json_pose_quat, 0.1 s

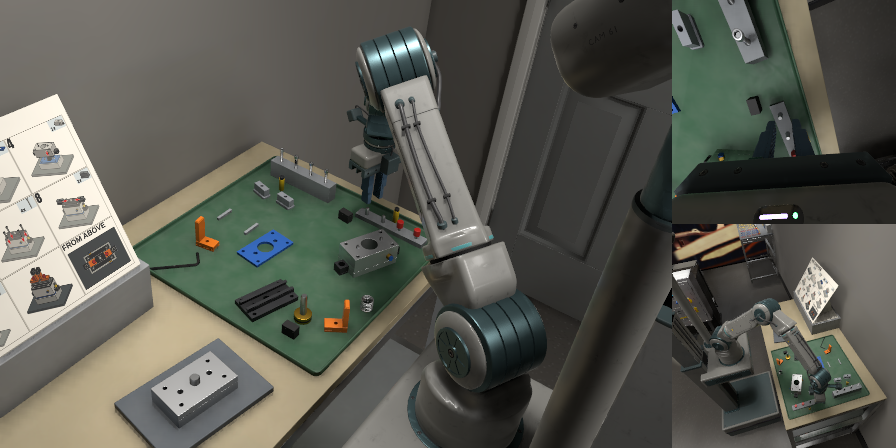R 473 -399 64, 0 0 -100, -24 -97 0, 22. Base. Camera -101 662 922, 41 -67 -62, -81 -58 8
{"arm": {"position": [0.473, -0.399, 0.064], "rotation": [0.001, -0.992, 0.123, -0.002], "gripper": 0.022}, "base": [0.000, 0.000, 0.000]}

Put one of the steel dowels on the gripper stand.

{"arm": {"position": [0.475, -0.395, 0.047]}}
